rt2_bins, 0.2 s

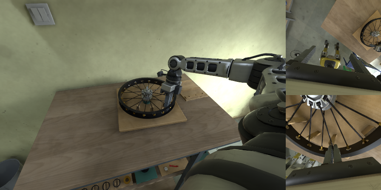R 382 -436 79, -8 22 -97, 17 -96 -24, 4. L 401 48 510, 0 0 -100, 0 -100 0, 110. Base. Head -39 39. Camera 106 -54 509, 60 -49 -63, -63 -77 0

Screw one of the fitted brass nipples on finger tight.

0 129 128 129 182 133 136 254 128 128 128 128 128 128 0 128 128 128 128 128
